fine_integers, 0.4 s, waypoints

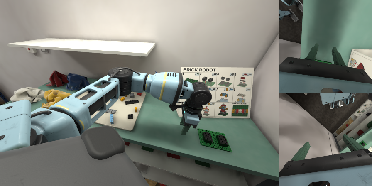R 270 -311 386, 0 0 -100, 0 100 0, 110. L 549 191 54, -4 5 -100, 80 60 0, 46. Base. Head 50 34. Camera 170 68 489, 53 64 -56, 77 -64 0
27044,-31051,38610,1,31410,18,11000,54948,19104,5379,-13731,-27629,-433,4558,0,0,0,8812,5973

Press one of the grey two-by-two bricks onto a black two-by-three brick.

27050,-31067,38590,3,31414,2,11000,46089,30874,5445,-12243,-28385,-250,4558,-15,-5,0,8807,5974
